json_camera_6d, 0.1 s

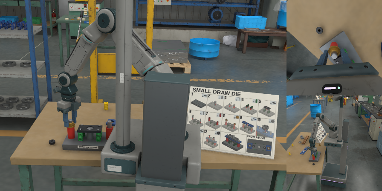R -348 129 1539, -3 93 37, 52 -30 80, 42. Base. Camera 809, 3 -93 -37
{"arm": {"position": [-0.348, 0.129, 1.539], "rotation": [-0.852, -0.218, 0.476, 0.523, -0.300, 0.798], "gripper": 0.042}, "base": [0.000, 0.000, 0.000]}

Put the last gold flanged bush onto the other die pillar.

{"arm": {"position": [-0.347, 0.124, 1.537], "rotation": [-0.852, -0.217, 0.477, 0.523, -0.302, 0.797], "gripper": 0.042}, "base": [0.000, 0.000, 0.000]}
